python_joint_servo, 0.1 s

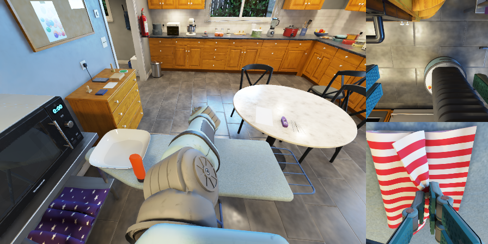R joints -44 70 27 -59 66 -19, -28 -670 937, -11 13 -99, -87 -50 3, 5. L joints 69 0 46 0 -115 0, 552 212 1132, 0 0 -100, 0 -100 0, 120. Torso joints 501. Camera 27 -86 1593, 7 -78 -62, -100 -8 0
right.servo_j([-0.772, 1.224, 0.471, -1.022, 1.155, -0.337])
right.gripper.move(0.005)
left.servo_j([1.198, 0.000, 0.805, 0.001, -2.003, 0.000])
left.gripper.move(0.120)
torso.move(0.501)

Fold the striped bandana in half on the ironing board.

right.servo_j([-0.749, 1.189, 0.496, -1.138, 1.053, -0.281])
right.gripper.move(0.004)
left.servo_j([1.199, 0.000, 0.802, 0.000, -2.001, 0.000])
